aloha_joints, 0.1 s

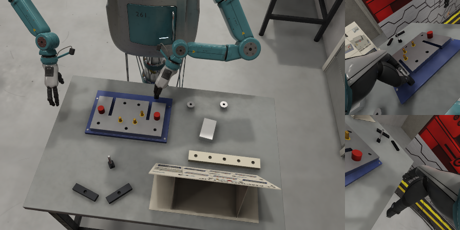R joints -7 91 -30 126 22 -37 73, 349 -390 118, 0 0 -100, 100 0 0, 96, tips 15 -12 123, 21 106 124, 4 106 125. L joints 40 37 -86 130 8 -72 82, 297 28 96, -8 -25 -97, -96 29 1, 0, tips 15 -36 124, 16 -56 126, 6 -45 63. Torso joints 442. Base. Camera 1126 83 1180, -54 1 -84, -3 100 4
[0.705, 0.647, -1.496, 2.276, 0.144, -1.255, 1.429, 0.00, 0.015, -0.036, 0.124, 0.016, -0.056, 0.126, 0.006, -0.045, 0.063, -0.129, 1.597, -0.522, 2.203, 0.386, -0.650, 1.280, 1.00, 0.015, -0.012, 0.123, 0.021, 0.106, 0.124, 0.004, 0.106, 0.125, 0.442, 0.000, 0.000, 0.000]

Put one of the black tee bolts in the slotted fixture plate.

[0.687, 0.582, -1.506, 2.203, 0.118, -1.233, 1.419, 0.00, 0.017, -0.045, 0.121, 0.017, -0.047, 0.123, 0.006, -0.045, 0.063, -0.129, 1.597, -0.522, 2.203, 0.385, -0.650, 1.281, 1.00, 0.015, -0.012, 0.123, 0.021, 0.106, 0.124, 0.004, 0.106, 0.125, 0.442, 0.000, 0.000, 0.000]
